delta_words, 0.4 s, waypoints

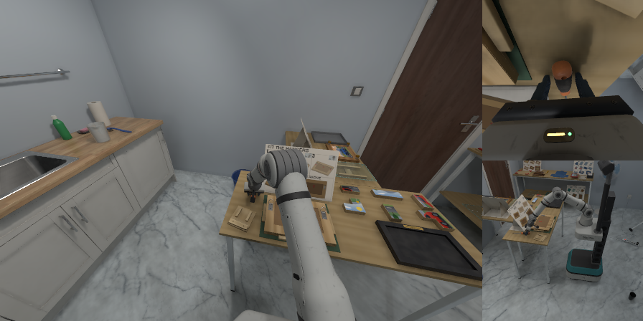R 76 712 706, 3 91 42, -100 0 8, 50. Base. Camera 1531, 0 55 83, 100 0 0

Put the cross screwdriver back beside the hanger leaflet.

R up 14 near 5 open 4 B500500500
